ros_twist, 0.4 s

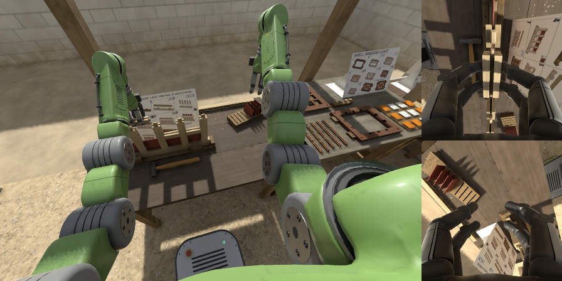R 659 -377 1127, 0 -1 -100, -88 47 -1, 43, tips 19 -29 147, 18 29 147, -18 29 147, -18 -29 147. L 668 183 1041, 0 -1 -100, 100 0 0, 21, tips 18 18 146, 18 -19 146, -18 -19 146, -18 18 146. Base. Head -14 53. Camera 107 -19 1537, 59 -15 -80, -24 -97 0

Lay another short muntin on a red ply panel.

right_twist: {linear: {x: 0.001, y: 0.000, z: -0.001}, angular: {x: 0.00, y: 0.00, z: 0.00}}
right_gripper: {position: 0.042}
right_thumb: {thumb_x: 0.000, thumb_y: 0.000, thumb_z: 0.000}
right_index: {index_x: 0.000, index_y: 0.000, index_z: 0.000}
right_middle: {middle_x: 0.000, middle_y: 0.000, middle_z: 0.000}
right_ring: {ring_x: 0.000, ring_y: 0.000, ring_z: 0.000}
left_twist: {linear: {x: 0.006, y: 0.002, z: -0.031}, angular: {x: -0.11, y: 0.01, z: 0.00}}
left_gripper: {position: 0.006}
left_thumb: {thumb_x: 0.000, thumb_y: 0.000, thumb_z: 0.000}
left_index: {index_x: 0.000, index_y: 0.000, index_z: 0.000}
left_middle: {middle_x: 0.000, middle_y: 0.000, middle_z: 0.000}
left_ring: {ring_x: 0.000, ring_y: 0.000, ring_z: 0.000}
cmd_vel: {linear: {x: 0.000, y: 0.000}, angular: {z: 0.000}}
head: {pan: 0.00, tilt: 0.00}
